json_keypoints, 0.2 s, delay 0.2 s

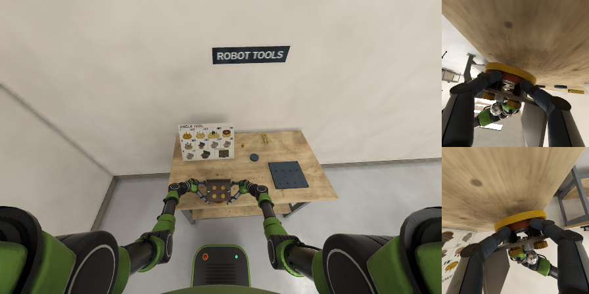R 492 -53 63, 0 82 -58, -100 1 2, 58, tips 0 -16 145, 12 32 147, -12 85 142. L 495 83 64, -4 -81 -58, 100 -2 -5, 57, tips 0 17 145, 12 -31 148, -12 -85 142. Base. Head 0 52. Camera 113 0 1023, 62 0 -79, 0 -100 0
{"right": {"points": [492.8, -150.7, 132.1, 531.3, -53.2, 61.8, 453.3, -52.6, 63.3], "thumb": [0.0, -16.5, 145.4], "index": [11.5, 32.2, 146.7], "middle": [-11.5, 85.0, 141.6]}, "left": {"points": [500.1, 181.1, 133.3, 533.6, 82.8, 61.9, 456.4, 84.1, 65.6], "thumb": [0.0, 16.5, 145.1], "index": [11.5, -31.2, 147.6], "middle": [-11.5, -84.6, 141.6]}, "base": [0.0, 0.0, 0.000], "head": [0.001, 0.901]}

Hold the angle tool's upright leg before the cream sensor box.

{"right": {"points": [493.5, -148.5, 136.0, 532.9, -51.4, 65.2, 453.2, -50.5, 67.0], "thumb": [0.0, -17.2, 145.8], "index": [11.5, 34.3, 147.0], "middle": [-11.5, 84.0, 141.2]}, "left": {"points": [500.0, 179.4, 137.2, 535.3, 81.2, 65.8, 455.6, 82.5, 69.1], "thumb": [0.0, 17.1, 145.9], "index": [11.5, -34.0, 149.0], "middle": [-11.5, -84.2, 141.4]}, "base": [0.2, 0.0, 0.000], "head": [-0.001, 0.901]}
